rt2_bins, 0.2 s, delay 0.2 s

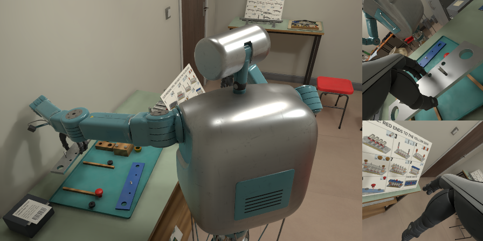R 514 -179 243, 1 0 -100, 100 0 1, 96, tips 15 -12 123, 21 106 124, 4 106 125. L 385 566 157, 0 0 -100, 48 88 0, 52, tips 16 -10 125, 25 -77 125, 7 -77 125. Base. Camera -593 346 898, 80 -20 -57, -27 -96 -3

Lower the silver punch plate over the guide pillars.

0 128 128 128 128 128 128 0 128 128 128 128 128 128 128 128 128 129 128 128 128 128 128 156 128 128 128 128 128 128 128 128 128 162 101 134
